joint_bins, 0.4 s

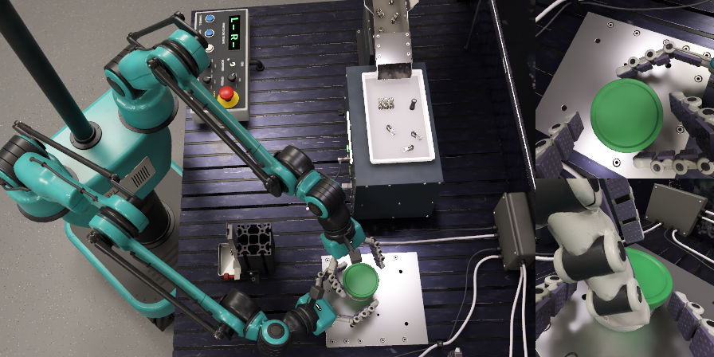R joints -10 78 118 70 71 96, 799 188 34, 17 93 -32, 98 -17 0, 104. L joints 3 45 119 8 60 164, 798 193 73, 50 -9 -86, -18 -98 -1, 100. Torso joints 55. Camera 1029 -183 1463, -37 27 -89, 71 70 -8

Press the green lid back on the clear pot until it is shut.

131 123 131 128 131 127 228 129 124 124 128 128 127 219 128
